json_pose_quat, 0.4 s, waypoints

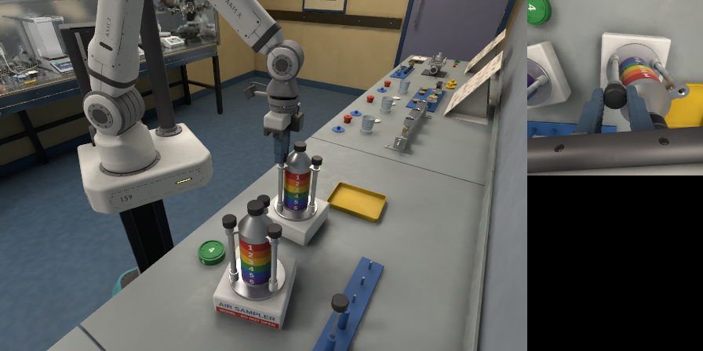R 365 316 241, 0 0 -100, -56 83 0, 25. Base. Camera 895 -47 613, -72 42 -56, 51 86 0
{"arm": {"position": [0.365, 0.316, 0.241], "rotation": [0.002, 0.293, -0.956, 0.000], "gripper": 0.025}, "base": [0.000, 0.000, 0.000]}

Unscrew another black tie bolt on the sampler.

{"arm": {"position": [0.365, 0.317, 0.242], "rotation": [0.002, 0.204, -0.979, 0.000], "gripper": 0.040}}
